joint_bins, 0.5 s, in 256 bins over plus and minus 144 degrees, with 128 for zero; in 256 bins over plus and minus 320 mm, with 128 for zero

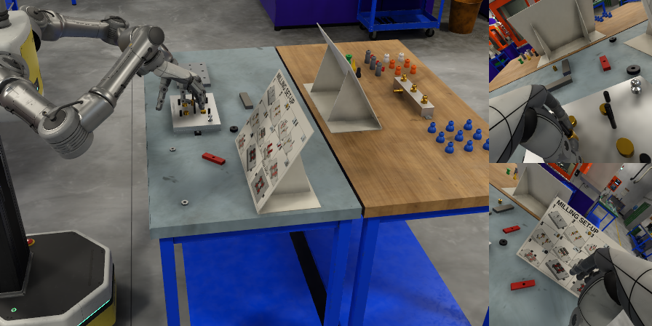R joints 56 74 -25 111 -109 90 -138, 580 -301 260, 0 0 -100, 100 0 0, 104, tips 9 -10 133, 25 112 135, 7 113 135, -11 113 131. L joints 54 51 -67 119 30 -78 95, 649 139 41, 6 -17 -98, -98 -18 -3, 5, tips 17 -37 122, 19 -67 124, 7 -49 67, -11 -47 60. Torso joints 705. Base. Camera 514 -1835 1035, 14 83 -54, 99 -17 0

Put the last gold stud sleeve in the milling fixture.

128 128 128 128 128 128 128 255 128 128 128 128 128 128 128 128 128 128 128 128 134 131 131 132 136 124 127 33 128 130 128 128 126 128 128 128 131 128 128 130 128 128 128 128
